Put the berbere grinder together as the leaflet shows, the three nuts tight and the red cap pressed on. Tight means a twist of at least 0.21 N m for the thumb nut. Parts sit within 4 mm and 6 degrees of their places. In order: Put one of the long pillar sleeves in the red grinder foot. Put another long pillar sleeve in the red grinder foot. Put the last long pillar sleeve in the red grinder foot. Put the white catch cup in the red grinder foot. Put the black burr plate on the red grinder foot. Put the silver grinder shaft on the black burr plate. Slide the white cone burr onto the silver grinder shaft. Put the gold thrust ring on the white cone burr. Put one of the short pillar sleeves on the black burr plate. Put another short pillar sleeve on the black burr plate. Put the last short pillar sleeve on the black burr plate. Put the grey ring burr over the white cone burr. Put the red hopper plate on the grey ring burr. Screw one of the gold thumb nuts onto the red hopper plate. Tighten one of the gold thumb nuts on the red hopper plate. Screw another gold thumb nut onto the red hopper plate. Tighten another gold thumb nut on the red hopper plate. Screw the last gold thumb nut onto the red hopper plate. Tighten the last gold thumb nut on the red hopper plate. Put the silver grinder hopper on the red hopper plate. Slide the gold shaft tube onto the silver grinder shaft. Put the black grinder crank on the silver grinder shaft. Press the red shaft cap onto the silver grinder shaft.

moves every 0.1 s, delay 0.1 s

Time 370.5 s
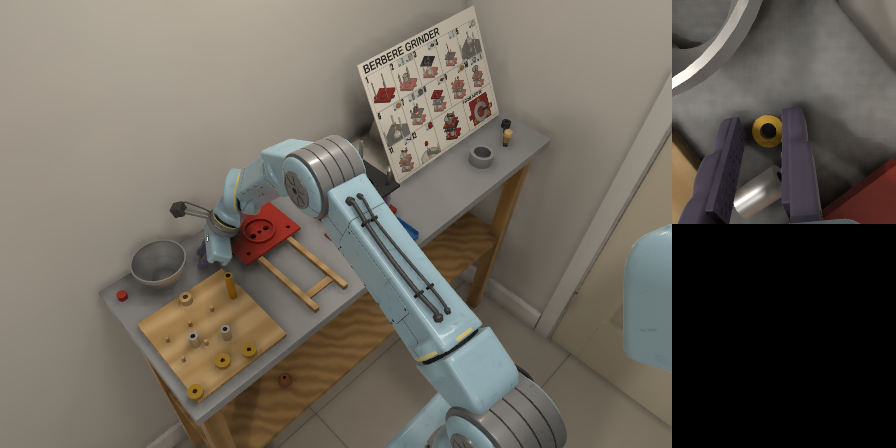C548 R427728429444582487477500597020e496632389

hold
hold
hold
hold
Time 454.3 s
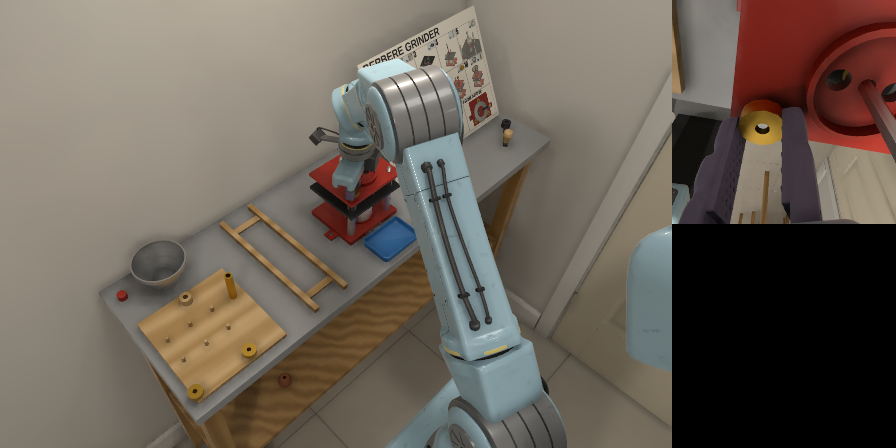C548 R511694446500600499553500585024e520598378

R503501496500558500500
R502501496500552500500e485502493
R501501497500543500500e486502494
R500501498500530500500
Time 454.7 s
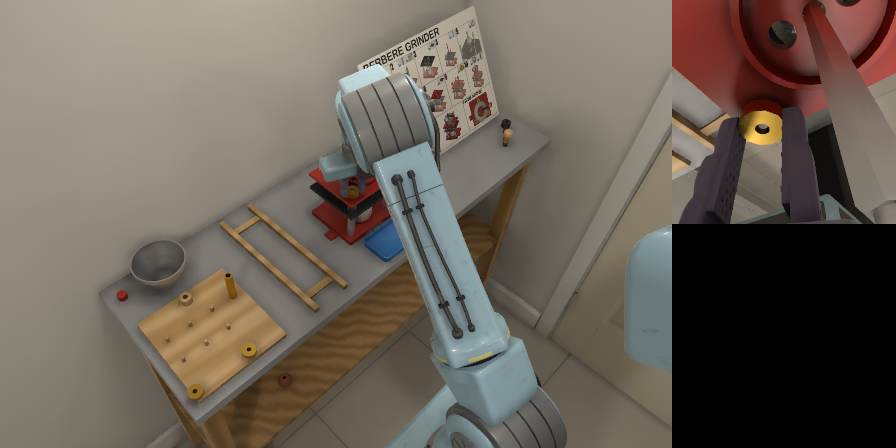C548 R512694444500600499598500520024e512599375

R500500500500514500500
hold
hold
R500500502501500500515
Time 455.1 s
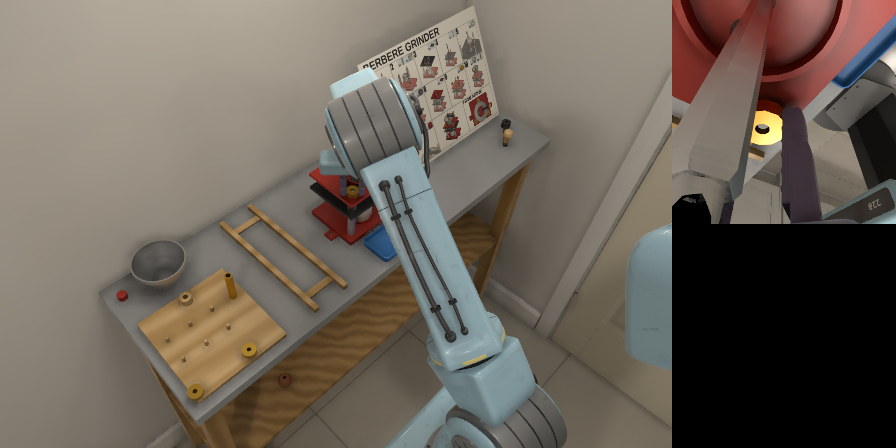C548 R512694444500600499600500500024e511599374

R500500502501500500510
hold
R500501500
R500500500500497500500
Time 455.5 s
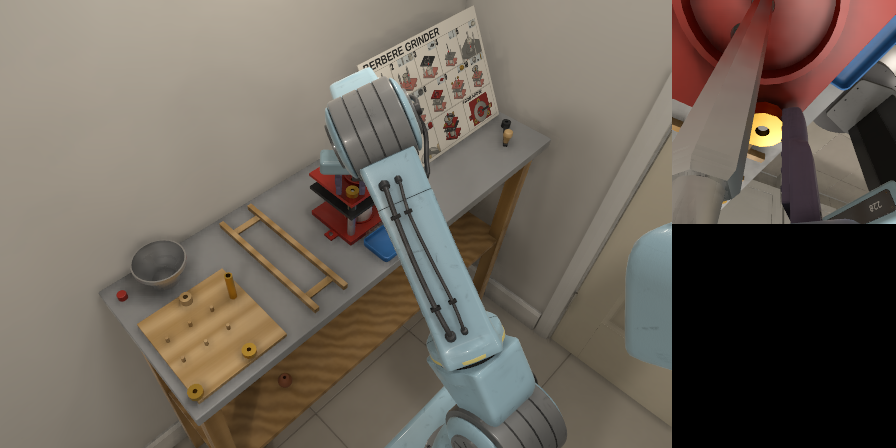C548 R512694444500600500600500500035e511599374

R501499502499484500500
R502497504500470500500
R501498506500457500500
R498499507500448500500
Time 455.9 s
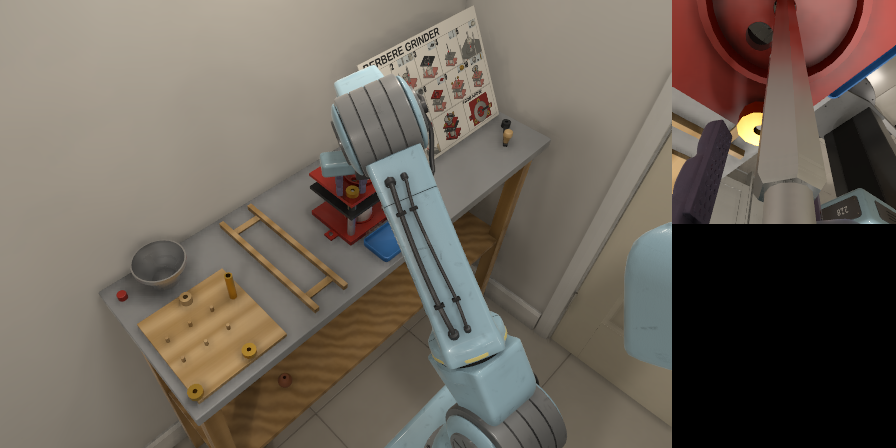C548 R512694445500600500597500524035e513599375

R496500507500443500500
R494500505500443500500
R492500504500443500500
R492500502500443500500
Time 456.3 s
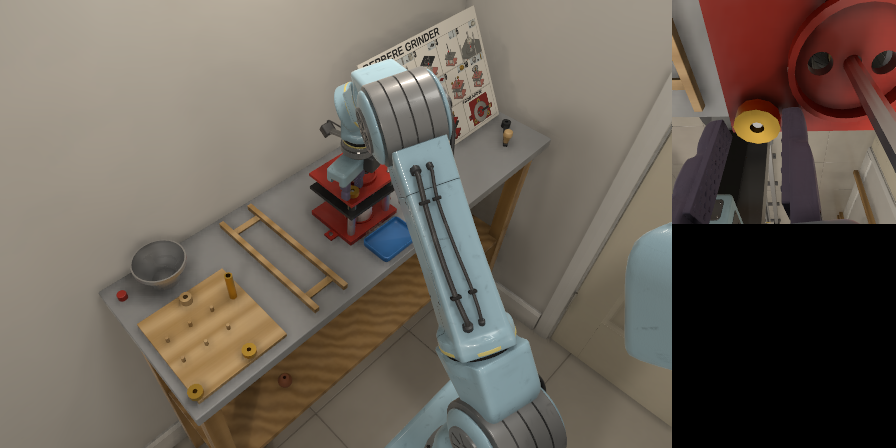C548 R511693447500600500549500587035e521598379

R492500500500442500500
R493499499500444500500
R493500497500444500500e517500505
R494500496500444500500e517500505
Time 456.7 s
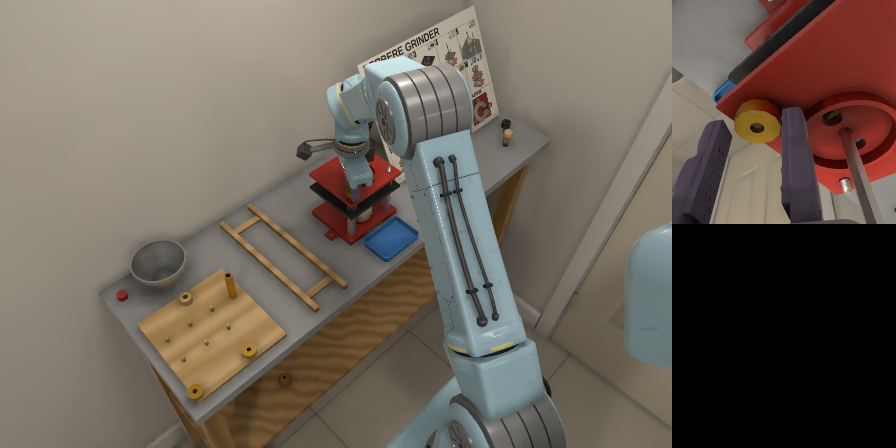C548 R507693448500600500464500593035e527598381

R495500494500443500500e516499504
R496500493500444500500e515498503
R499501494500452500500e513499503
R501503495500463500465e511500503
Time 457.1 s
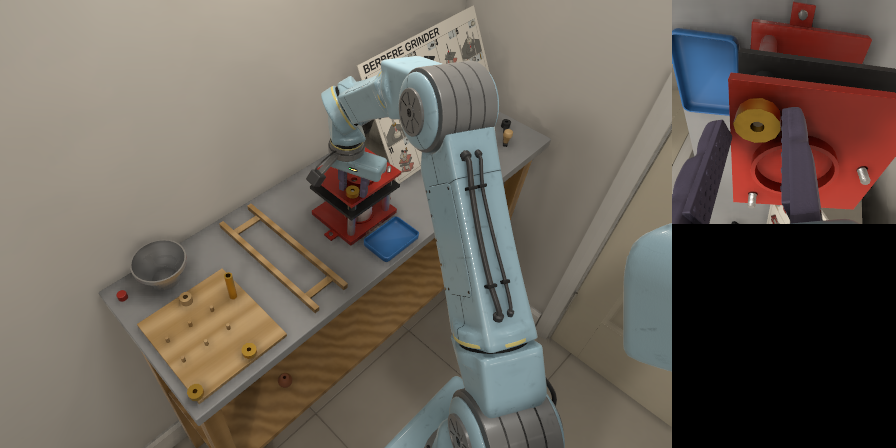C548 R505694445500600500406500534035e534598383

R501502497500479500500e506500502
R500501499
hold
hold
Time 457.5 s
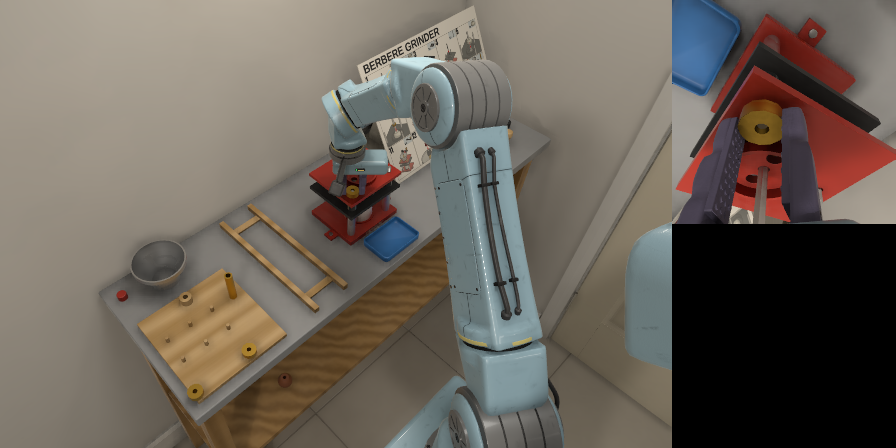C548 R506694444500600499400500499025e537597384

hold
R499500500500503500500
R500500502500515500500
R500500503500530500500
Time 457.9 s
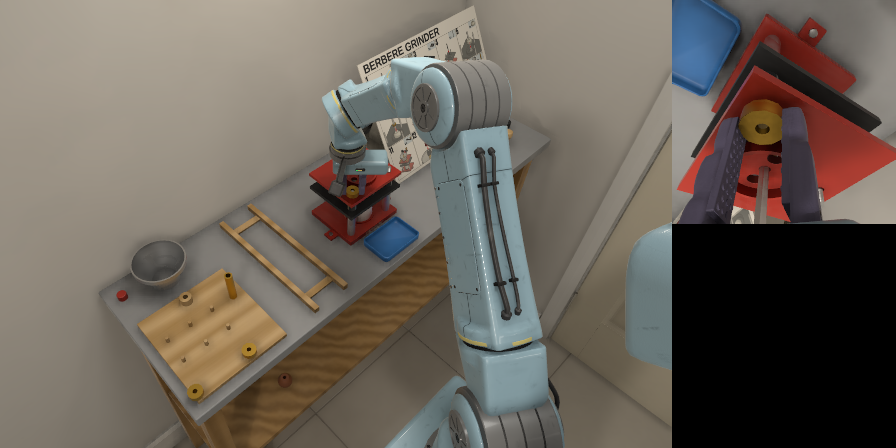C548 R506694444500600499400500501024e537597384

R501500504500544500500
R502500505500553500500
R503500505500556500500
R504500504500557500500e487502497
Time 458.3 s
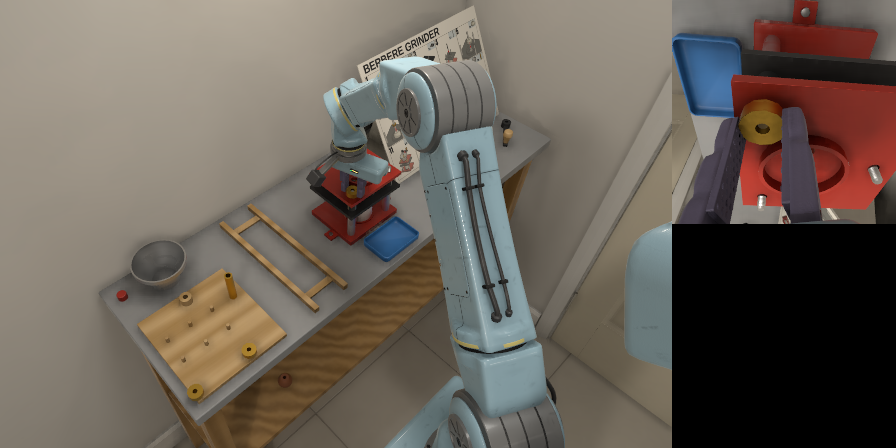C548 R506694446500600500418500558024e532597383

R505500503500557500500
R505500502500557500500
R505500501500557500500
R505500499500556500500
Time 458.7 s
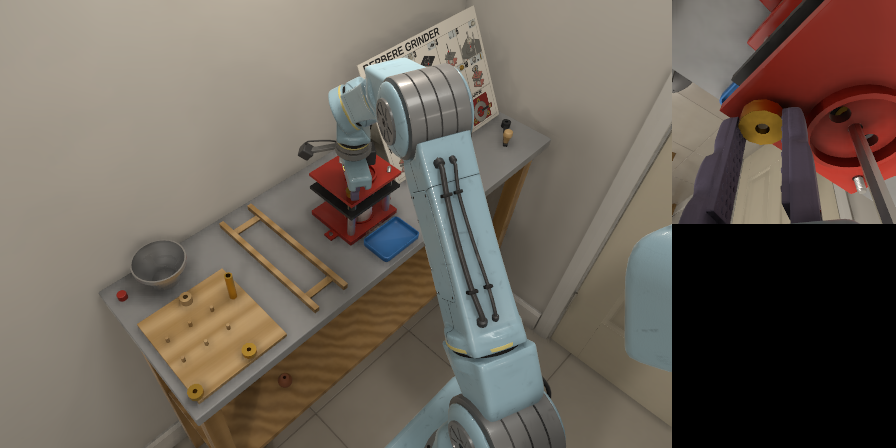C548 R509694447500600500492500600024e525598381

R505500498500557500500
R504500497500557500500
R503500496500557500500e484502494
R503500496500556500500
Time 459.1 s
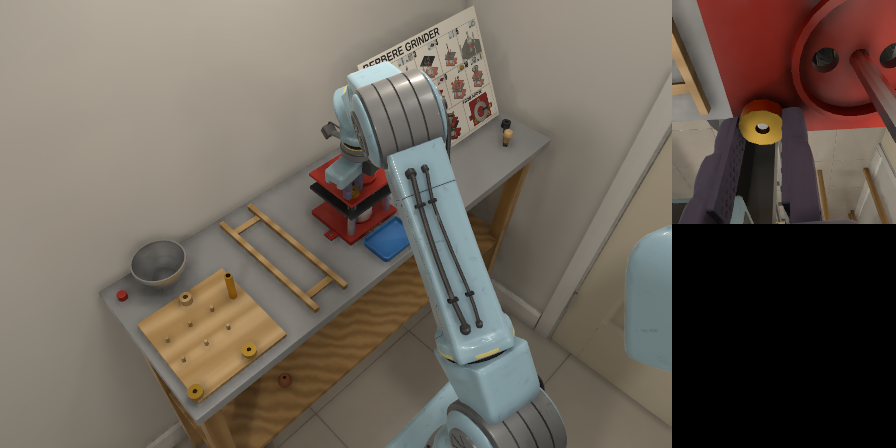C548 R511694446500600500570500571024e517599377

R502500496500548500500
R501500497500537500500
R500500499500522500500
hold
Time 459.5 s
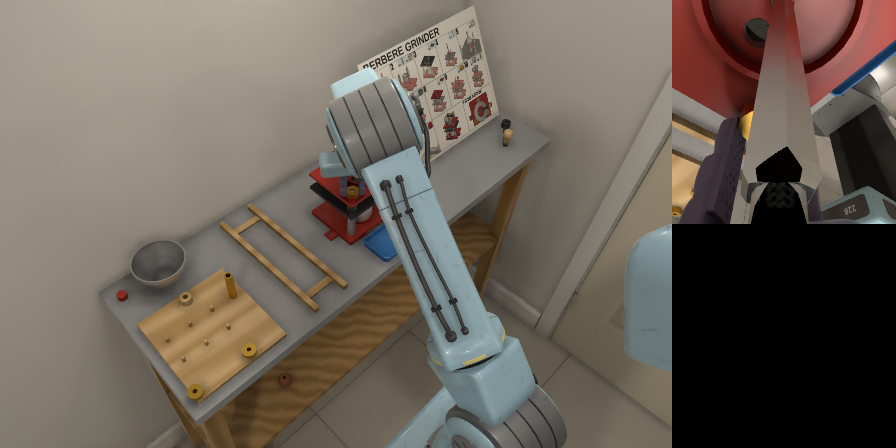C548 R512694444500600499600500507024e510600374

hold
R500500502500500500514
R500500502500500500510
R500500501
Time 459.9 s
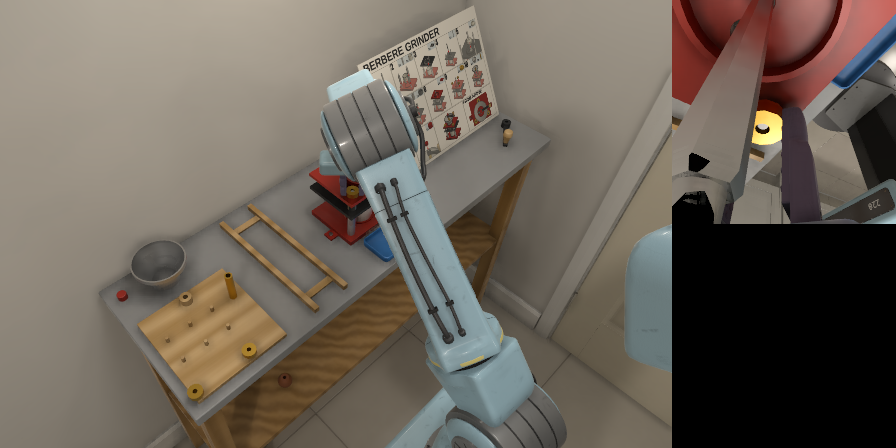C548 R512694444500600499600500500025e510600374

hold
hold
hold
R500500500500497500500
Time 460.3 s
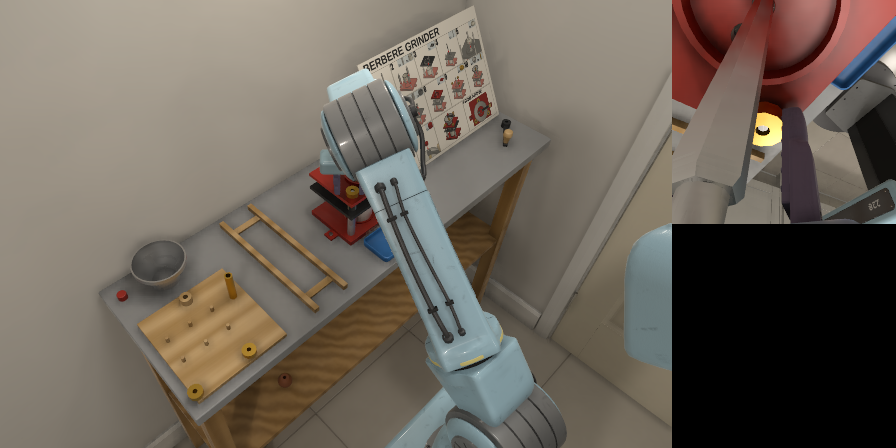C548 R512694444500600500600500500035e510600374

R501499502500485500500
R502498504500470500500
R501498506500457501500
R498499507500448501500
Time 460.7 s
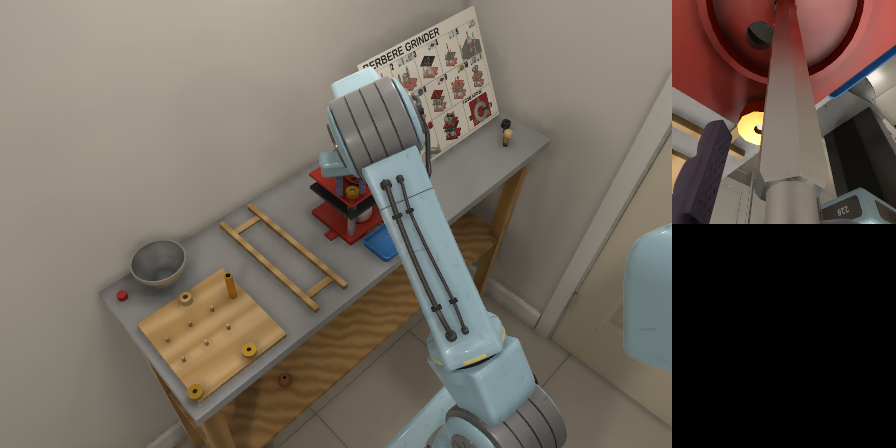C548 R512694445501600500597500524035e512599375

R495499507500443500500e521498509
R494499505500442500500e520498509
R494499504500443500500e518499508
R493500502500444500500
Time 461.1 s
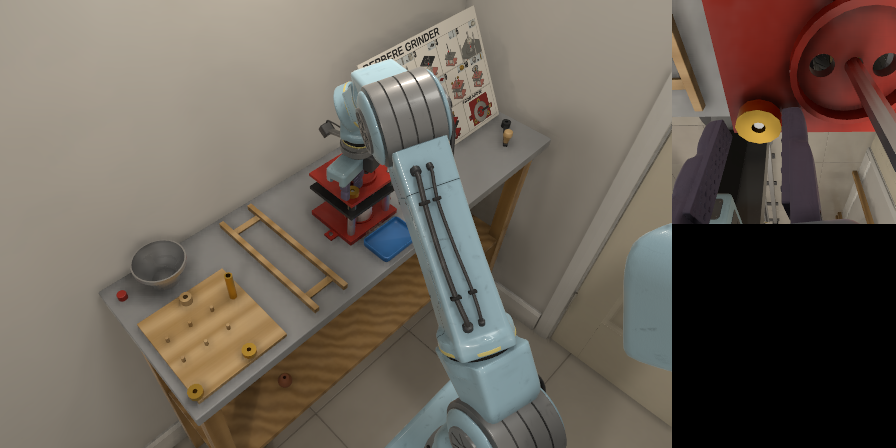C548 R511693447500600500548500588035e521598379

R492501501500444500500
R492500499500444500500
R492500497500443500500
R493500495500444500500
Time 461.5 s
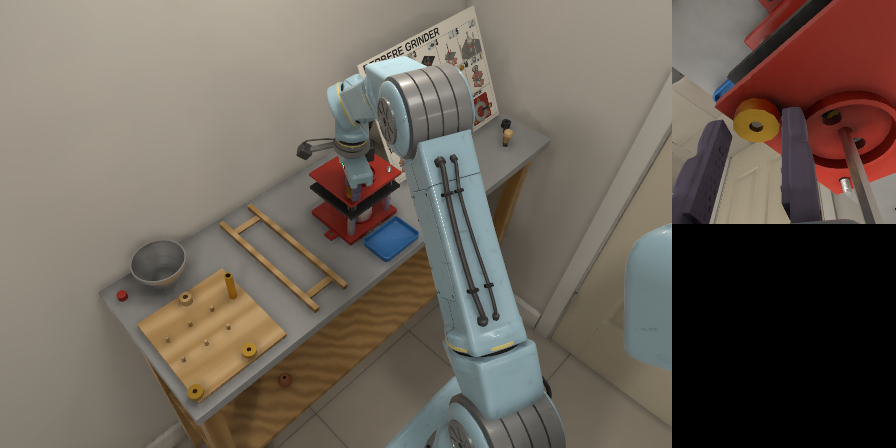C548 R507694448500600500464500593035e527598382

R495500494500442500500
R497500494500445500500e517499504
R499501494500453500500e516499504
R501503495500463500465e512500503
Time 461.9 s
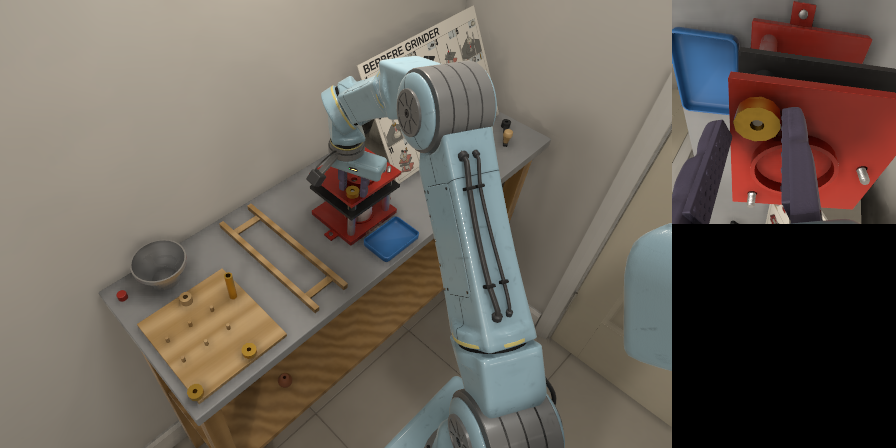C548 R505694445500600500406500534035e534598383

R501502497500480500500e506500501
hold
hold
hold
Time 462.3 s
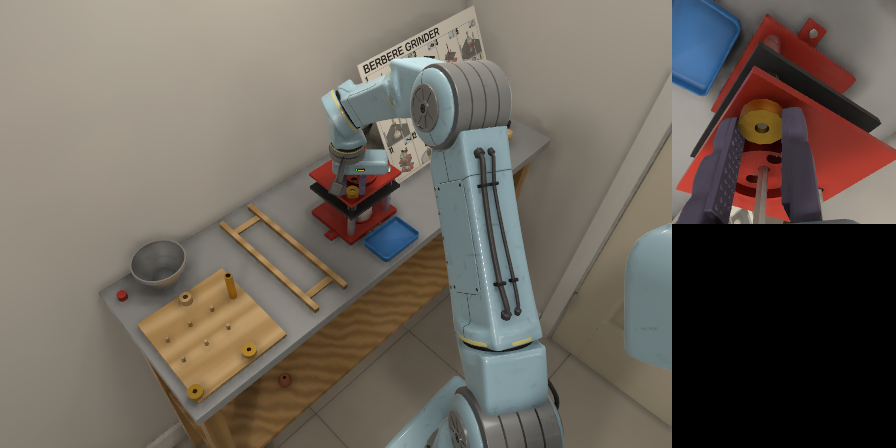C548 R506694444500600499400500499025e537597384

R499500500
R499500500500502500500
R500500502500515500500
R500500503500530500500
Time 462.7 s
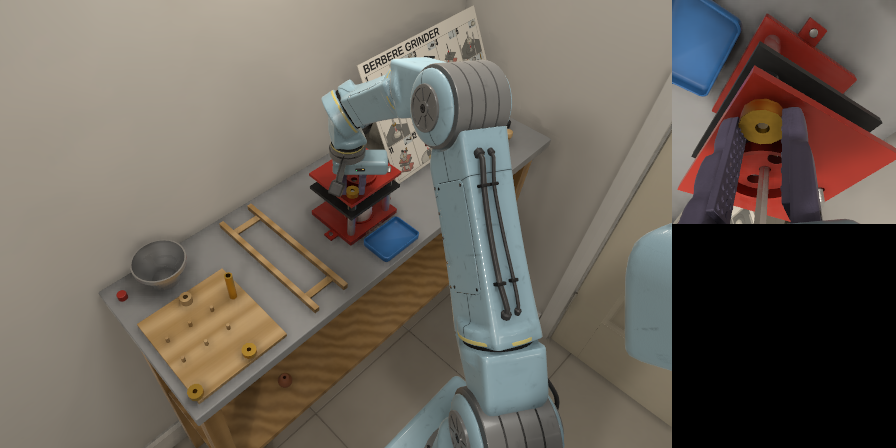C548 R506694444500600499400500501024e537597384

R501500504500543500500
R502500505500552500500
R503500505500556500500
R504500504500556500500e487501497
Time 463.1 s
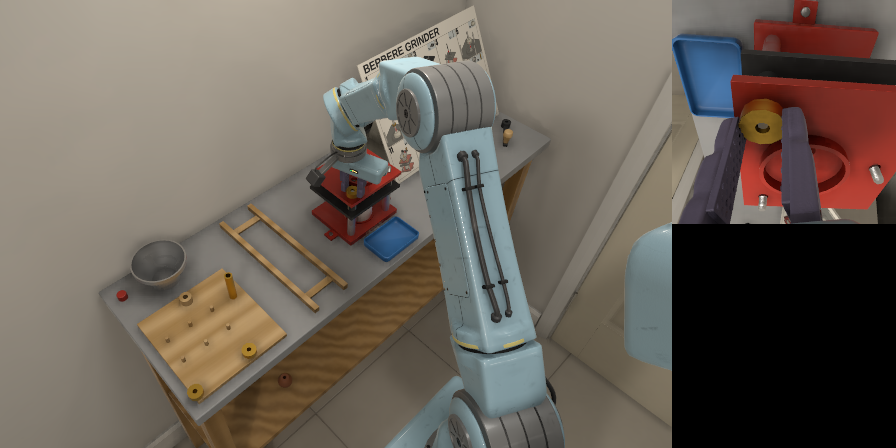C548 R506694446500600500419500559024e531598383

R505500503500557500500e488501496
R505500502500558500500
R505500501500557500500
R505500500500558500500
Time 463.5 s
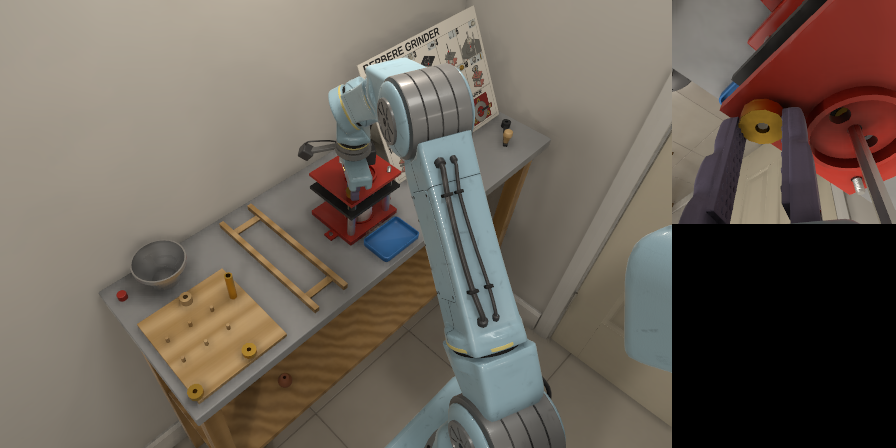C548 R509694447500600500491500600024e525598381

R505500498500558500500
R504500498500557500500
R503500497500557500500e484502493
R503500496500556500500
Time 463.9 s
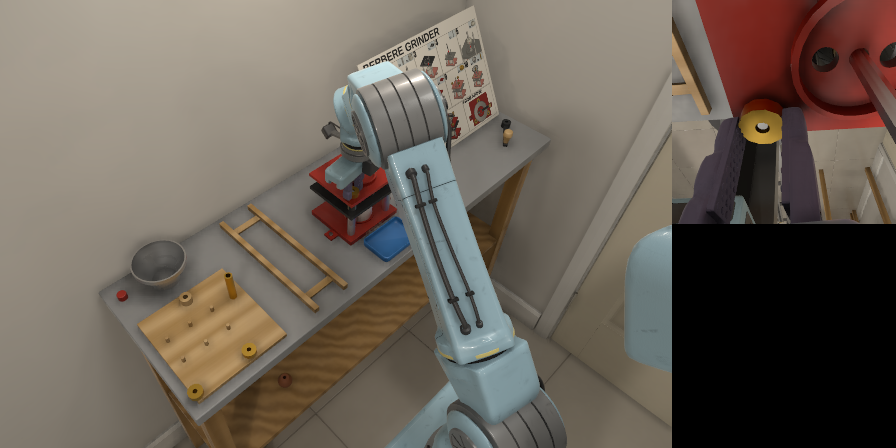C548 R511694446500600499571500571024e517599377

R502500497500548500500
R501500498500538500500
R500500499500522500500
hold
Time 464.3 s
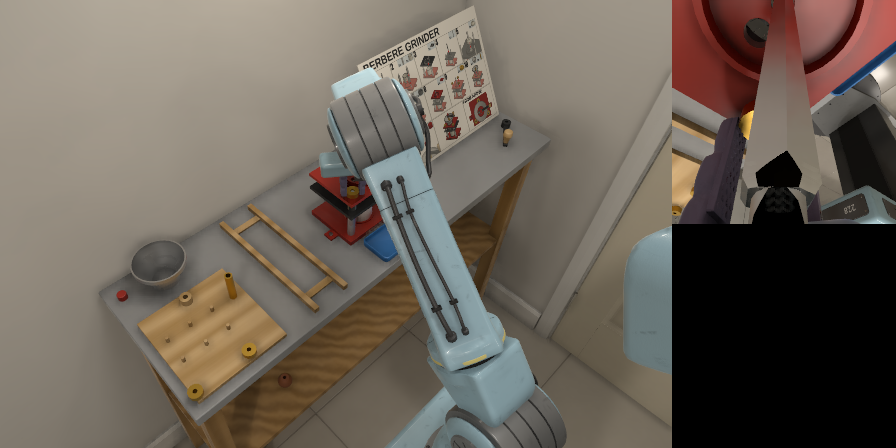C548 R512694444500600499600500507024e511600375

hold
R500500502501500500514
R500500502501500500510
hold
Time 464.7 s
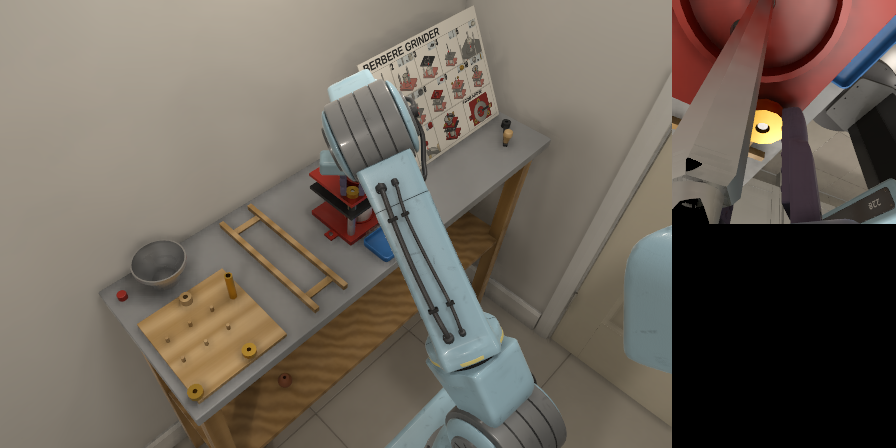C548 R512694444500600499600500500025e510600374

R500500500500499500500
R500500500500497500500
R501499502500484500500
R502498504500470500500
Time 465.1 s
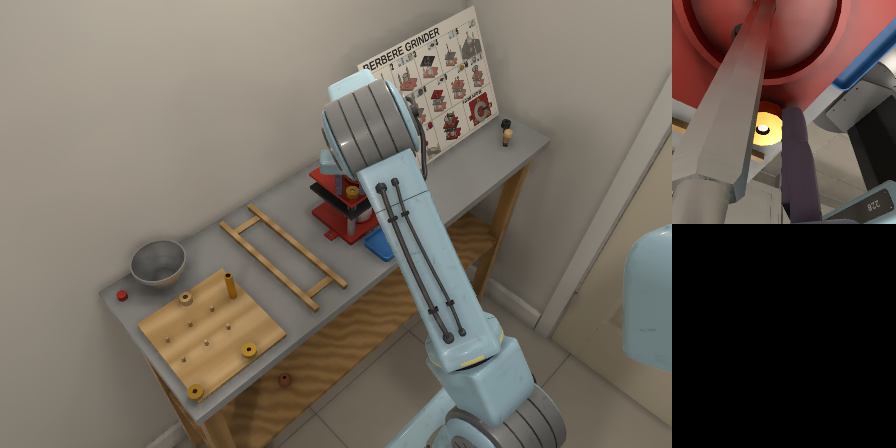C548 R512694444500600500600500501035e510600374

R501498506500457500500
R498499507500448500500
R495499506500444500500e521498510
R494500505500442500500
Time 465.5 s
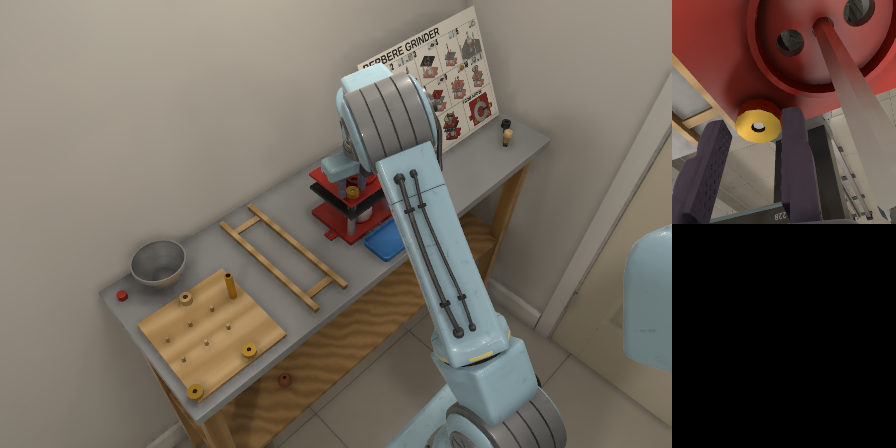C548 R512694446500600500581500558035e516599377

R494500504500443500500
R492500502500443500500
R492500501500443500500
R492500499500444500500
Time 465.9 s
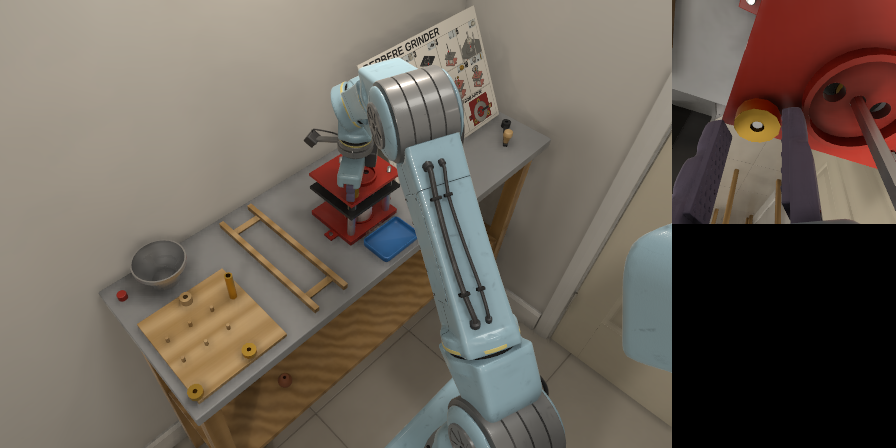C548 R509694448500600500506500600035e524598380

R493500497500443500500
R494499495500443500500e517499505
R495500494500443499500e517498505
R496500494500445499500
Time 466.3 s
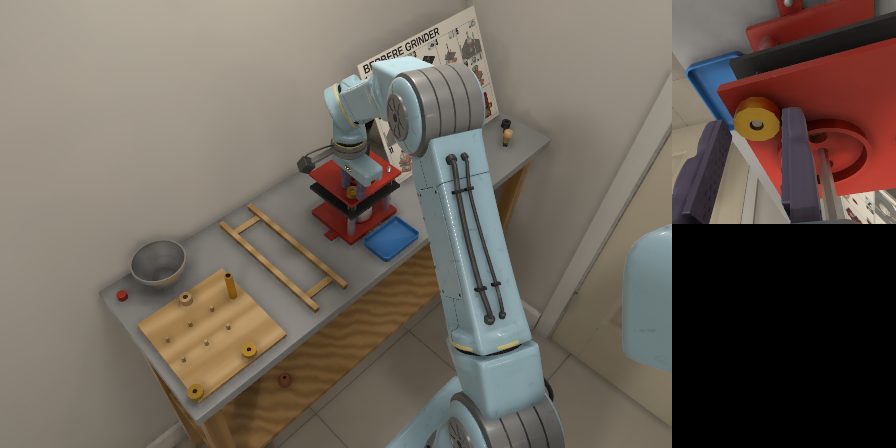C548 R506693447500600500428500570035e531598382

R498502494500453500500
R501503495500463500465
R501502497500479500500
hold
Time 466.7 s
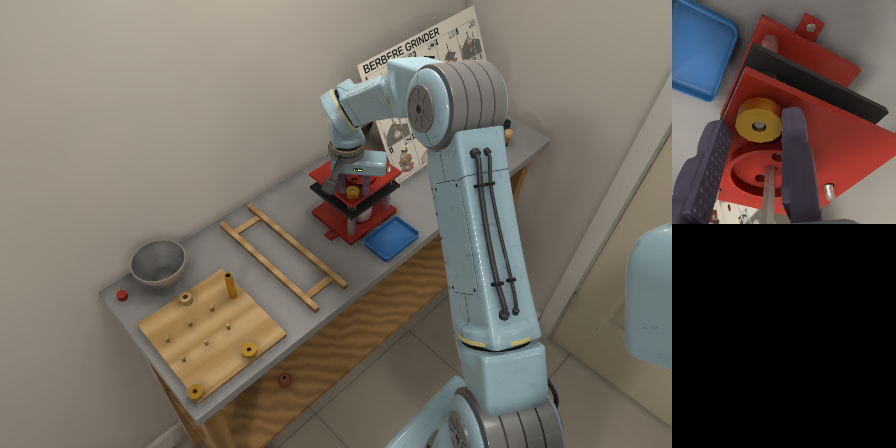C548 R505694444500600500400500505033e536597384

hold
hold
hold
R499500500500503500500
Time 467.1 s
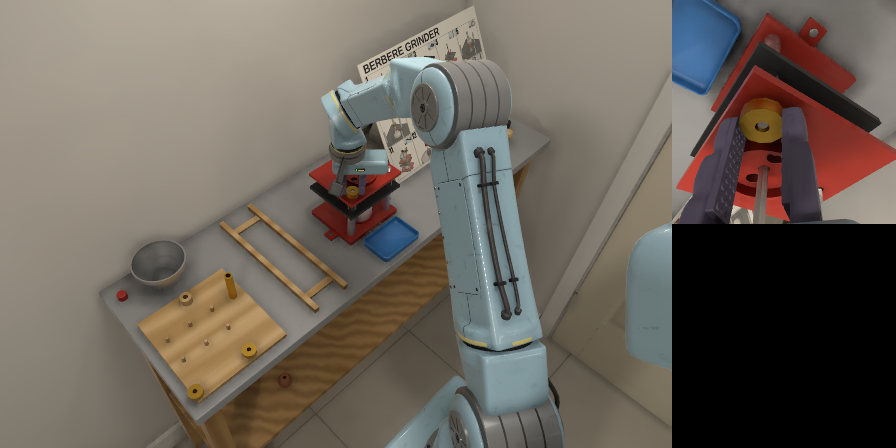C548 R506694444500600500400500499025e537597384

R500500502500515500500
R500500503500530500500
R501500504500545500500
R502500505500553500500
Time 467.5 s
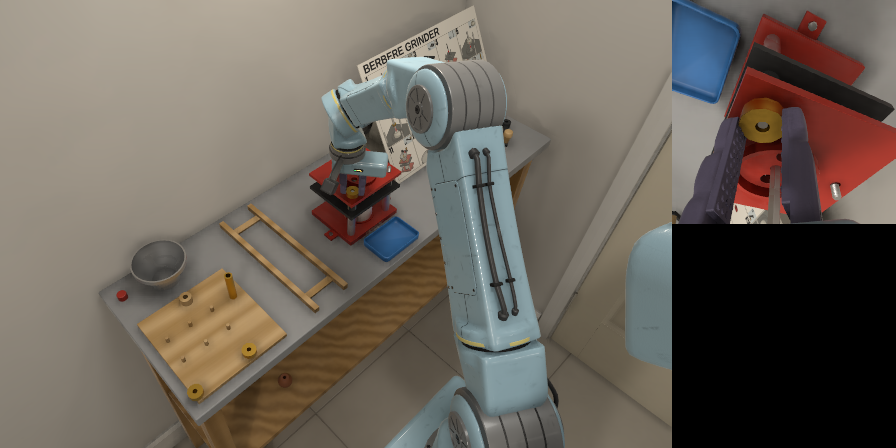C548 R506694445500600500402500522024e535597383

R503500505500556500500
R504500504500557500500e488502497
R505500503500556500500
R505500502500557501500
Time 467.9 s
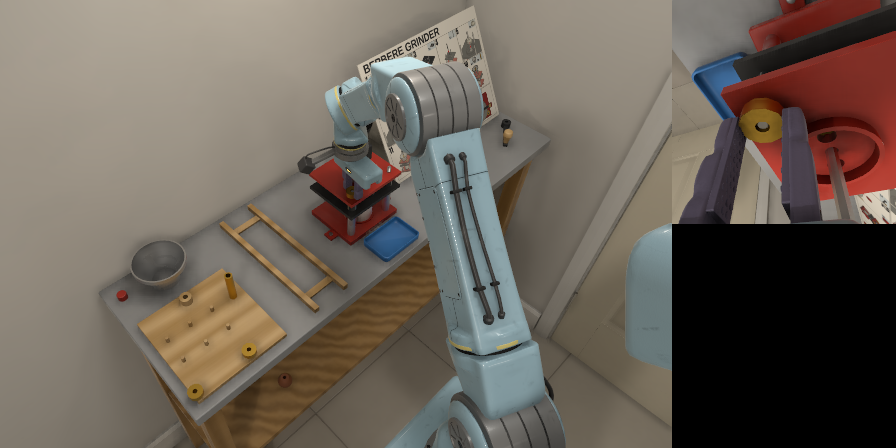C548 R508694447501600500451501587024e529598382

R505500501500556501500
R505500500500556500500
R505500499500557500500
R504500498500558500500
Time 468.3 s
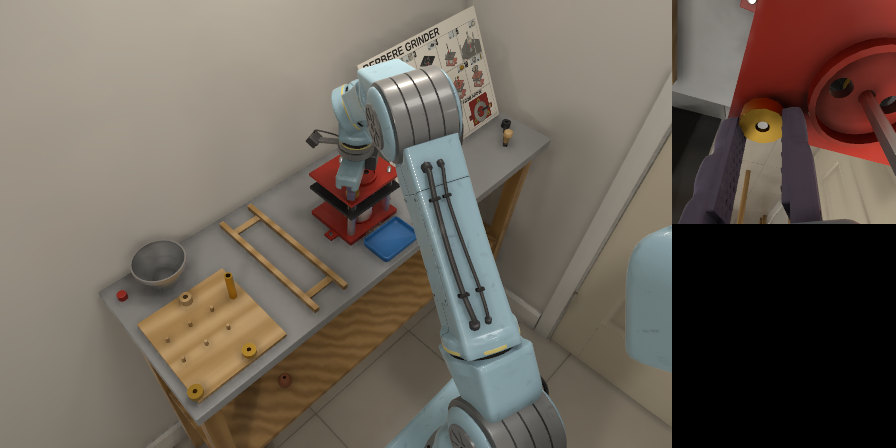C548 R510694447500600499534501594024e522598379

R503500497500558500500
R502500496500555500500e484502493
R501500497501548500500
R501500498501538500500
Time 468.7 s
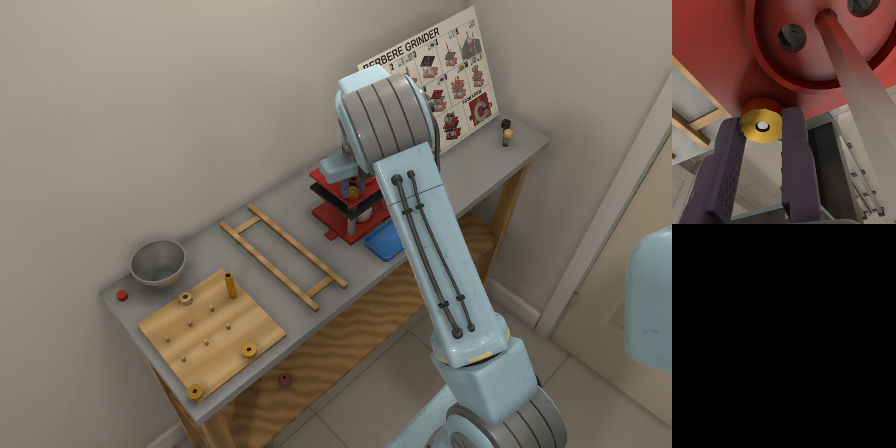C548 R512694445500600499593500536024e514599376

R500500499500522500500
R500500501500509500500
R500500501
hold
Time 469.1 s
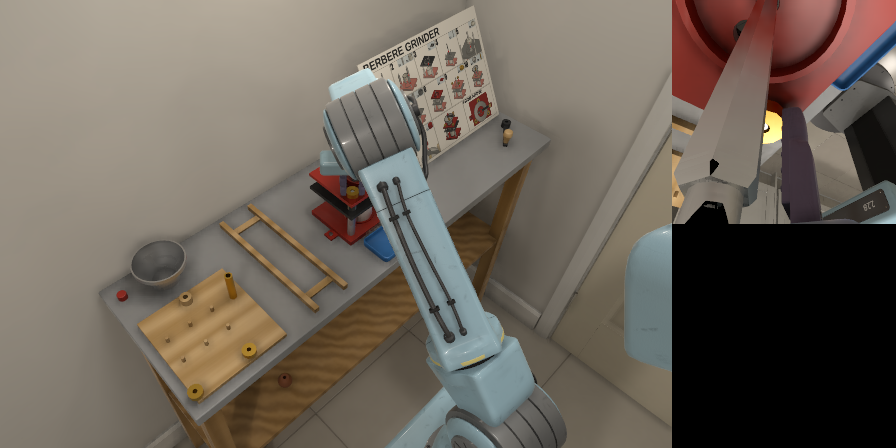C548 R512694444500600499600500503025e510600374

R500500501500502500514
R500500501500502500510
hold
hold
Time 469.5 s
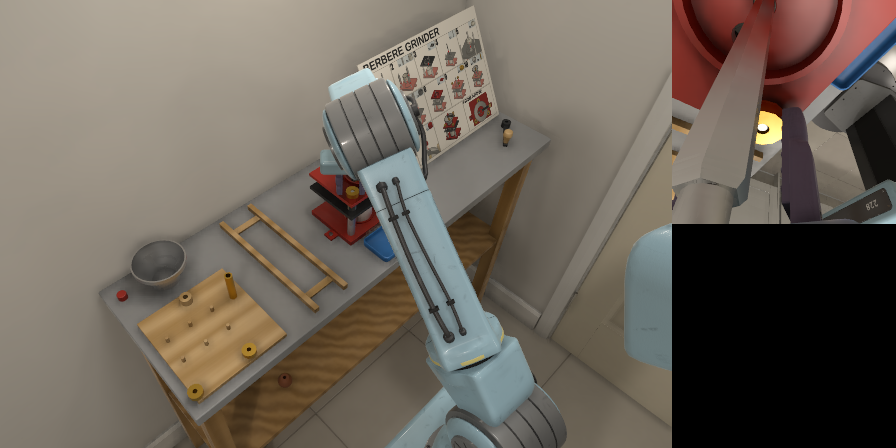C548 R512694444500600499600500501035e510600374

hold
hold
R500493499
R500486496500498500500
R492485488501493500500
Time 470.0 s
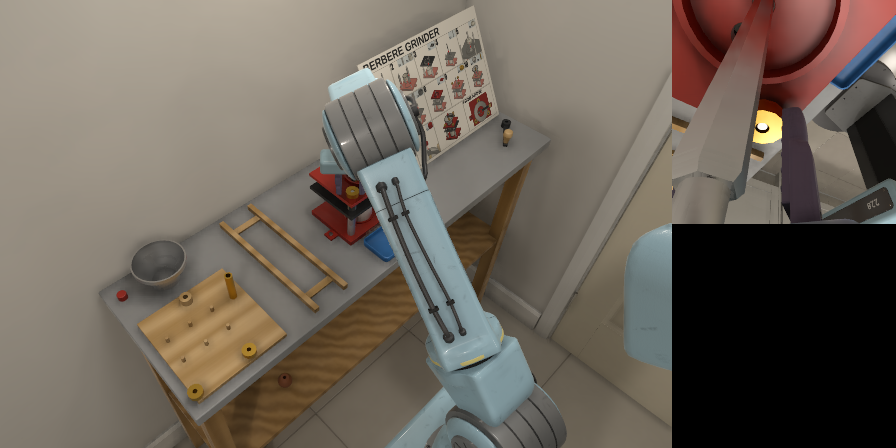C548 R512693444500600499600500501035e510600374

R484490480500488500500
R477496473500484500500
R475500470500482500500
R474503469500482500500
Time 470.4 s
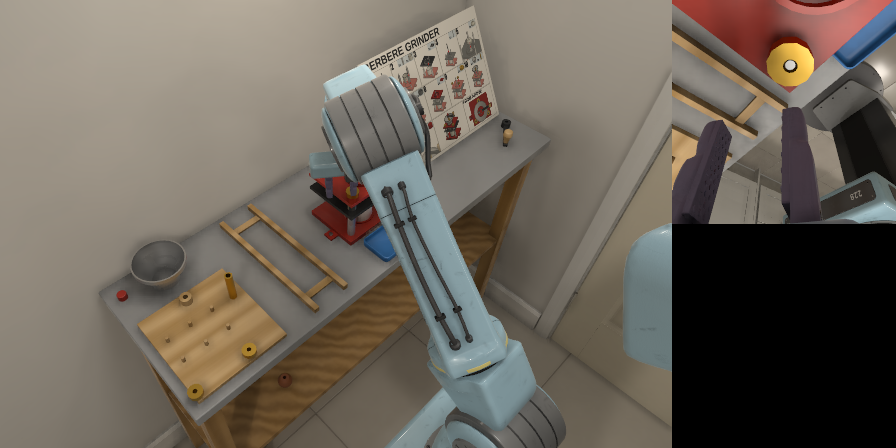C548 R506689436500600500598500517035e510594366

R473505468500482500500
R474506468500482500500
R474508468499482500500e498493486
R474508468499482500500
